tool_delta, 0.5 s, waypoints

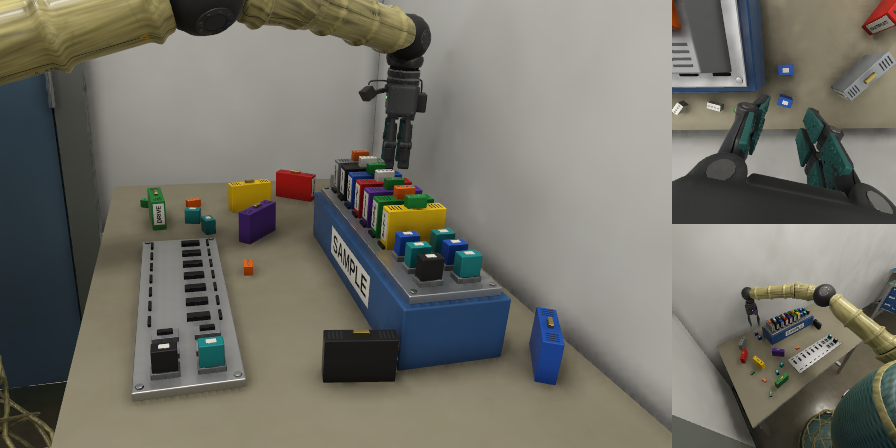R 135 289 1131, -2 100 0, 2 0 100, 46. Base. Camera 435, 2 37 93, 100 -5 0

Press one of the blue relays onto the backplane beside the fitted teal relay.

R495506576500498501500 B500500500
